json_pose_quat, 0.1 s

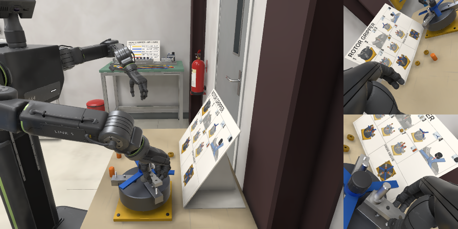R 682 -250 138, 0 0 -100, 69 73 0, 17, tips 13 23 104, 20 52 106, 6 52 105, -8 36 47, -18 35 43. L 444 219 213, 0 0 -100, -90 43 0, 55, tips 13 -5 104, 20 -73 106, 6 -73 105, -8 -34 56, -18 -33 50. Base. Camera 863 -754 542, -24 90 -38, 97 25 -1
{"right": {"position": [0.682, -0.250, 0.138], "rotation": [0.000, 0.371, 0.929, 0.000], "gripper": 0.017, "thumb": [0.013, 0.023, 0.104], "index": [0.020, 0.052, 0.106], "middle": [0.006, 0.052, 0.105], "ring": [-0.008, 0.036, 0.047], "little": [-0.018, 0.035, 0.043]}, "left": {"position": [0.444, 0.219, 0.213], "rotation": [0.001, -0.536, 0.844, -0.001], "gripper": 0.055, "thumb": [0.013, -0.005, 0.104], "index": [0.020, -0.073, 0.106], "middle": [0.006, -0.073, 0.105], "ring": [-0.008, -0.034, 0.056], "little": [-0.018, -0.033, 0.050]}, "base": [0.000, 0.000, 0.000]}

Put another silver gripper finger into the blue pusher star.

{"right": {"position": [0.683, -0.251, 0.137], "rotation": [-0.008, 0.371, 0.929, 0.005], "gripper": 0.002, "thumb": [0.016, 0.044, 0.097], "index": [0.018, 0.042, 0.102], "middle": [0.005, 0.042, 0.101], "little": [-0.018, 0.034, 0.044]}, "left": {"index": [0.020, -0.074, 0.106], "middle": [0.005, -0.073, 0.105]}}
